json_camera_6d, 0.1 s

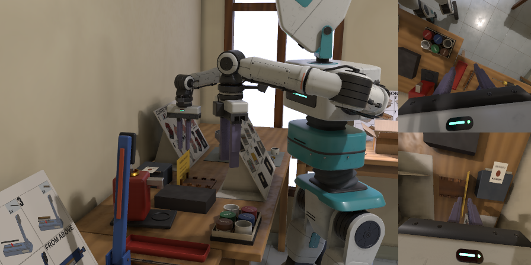R -61 55 1929, -1 97 23, -97 -7 25, 18. L 81 72 1281, -1 97 24, 30 23 -93, 58. Base. Camera 1457, 1 -97 -23
{"right": {"position": [-0.061, 0.055, 1.929], "rotation": [-0.256, 0.221, -0.941, -0.967, -0.069, 0.247], "gripper": 0.018}, "left": {"position": [0.081, 0.072, 1.281], "rotation": [0.955, -0.063, 0.291, 0.298, 0.228, -0.927], "gripper": 0.058}, "base": [0.000, 0.000, 0.000]}

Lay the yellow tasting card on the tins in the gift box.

{"right": {"position": [-0.063, 0.071, 1.929], "rotation": [-0.256, 0.222, -0.941, -0.967, -0.068, 0.247], "gripper": 0.018}, "left": {"position": [0.081, 0.072, 1.281], "rotation": [0.955, -0.063, 0.291, 0.298, 0.228, -0.927], "gripper": 0.058}, "base": [0.000, 0.000, 0.000]}
